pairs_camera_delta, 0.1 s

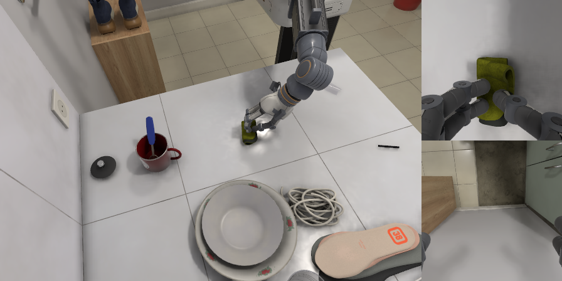R -333 -530 922, 6 57 82, 29 78 -56, 126, tips 0 -75 146, 12 74 147, -12 74 147. L 127 -40 825, -48 48 73, 88 30 38, 3, tips 0 10 144, 12 -10 146, -12 -10 145. Camera 696, -6 -56 -82

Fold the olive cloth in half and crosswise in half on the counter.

R: position x=+0 y=+0 z=+0 rotation rx=+0.1 ry=+0.0 rz=+0.0 | L: position x=-2 y=+2 z=+3 rotation rx=-0.2 ry=+6.5 rz=-4.4 grip=+6 thumb thumb_x=+0 thumb_y=+4 thumb_z=+2 index index_x=+0 index_y=-2 index_z=+2 middle middle_x=+0 middle_y=-2 middle_z=+2
